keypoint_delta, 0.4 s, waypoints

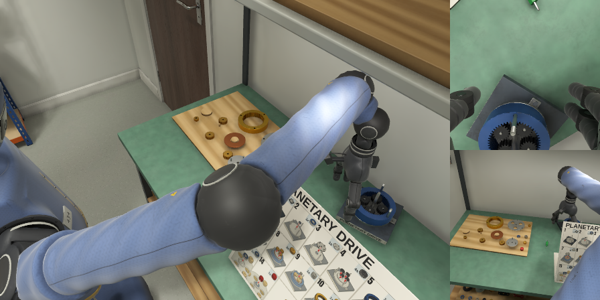R 326 773 588, 0 100 0, 13 0 99, 118, tips 0 -72 177, 15 69 180, -15 68 180. Base. Camera 844, -1 71 71, 100 2 0

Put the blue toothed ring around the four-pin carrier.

R505443498483501496517500506t500498500i500505498m500505498
